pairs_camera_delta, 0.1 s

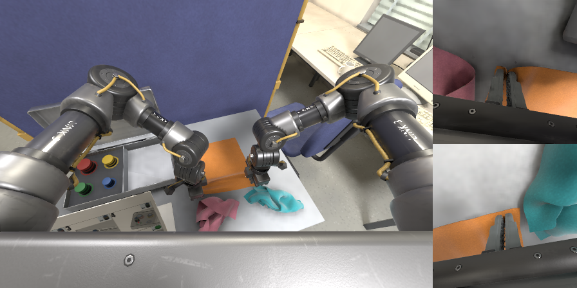R 153 151 691, 0 56 83, 25 80 -54, 4. L -80 191 664, 0 56 83, -26 -80 54, 7. Base. Head 0 56. Camera 671, 0 -56 -83

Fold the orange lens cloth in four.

R: position x=+0 y=-3 z=+5 rotation rx=+0.0 ry=+0.1 rz=+0.2 grip=-4 | L: position x=-2 y=-2 z=+5 rotation rx=-0.1 ry=+0.2 rz=+0.0 grip=-3 | base forward=+0 left=+0 turn_left=+0.0
